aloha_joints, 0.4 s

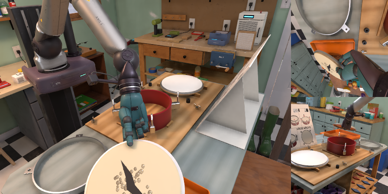R joints -10 42 -5 91 -64 27 -84, 691 -57 139, 81 -56 -17, -15 9 -98, 0, tips 17 44 120, 23 57 124, 3 54 122, -10 43 56, -22 42 51. Torso joints 754. Base. Camera 977 -258 469, -64 58 -50, 69 72 -5
[-0.180, 0.739, -0.082, 1.588, -1.118, 0.478, -1.464, 0.00, 0.017, 0.044, 0.120, 0.023, 0.057, 0.124, 0.003, 0.054, 0.122, -0.010, 0.043, 0.056, -0.022, 0.042, 0.051, 0.754, 0.000, 0.000, 0.000]

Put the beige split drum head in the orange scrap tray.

[-0.194, 0.758, -0.101, 1.592, -1.141, 0.459, -1.428, 0.00, 0.020, 0.078, 0.097, 0.019, 0.037, 0.114, 0.005, 0.042, 0.115, -0.010, 0.044, 0.055, -0.021, 0.041, 0.051, 0.754, 0.000, 0.000, 0.000]
